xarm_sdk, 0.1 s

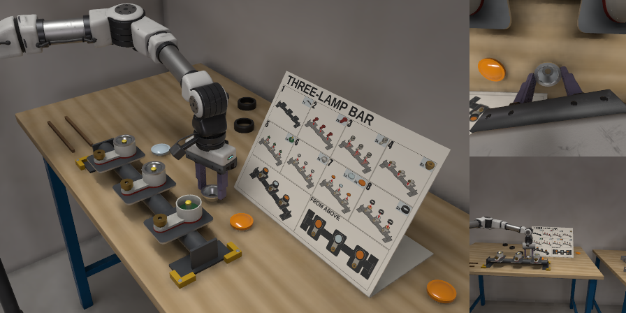R 576 -484 30, -1 -1 -100, -25 97 0, 50. Base. Camera 73 -1262 711, 50 68 -54, 80 -59 -1
arm.set_servo_cartesian([576.2, -483.9, 29.6, -179.8, -0.4, -165.5])
arm.set_gripper_position(388)
base.move(0.0, 0.0, 0.0)

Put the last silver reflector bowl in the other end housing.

arm.set_servo_cartesian([576.3, -484.1, 53.4, -179.7, -0.4, -165.5])
arm.set_gripper_position(311)
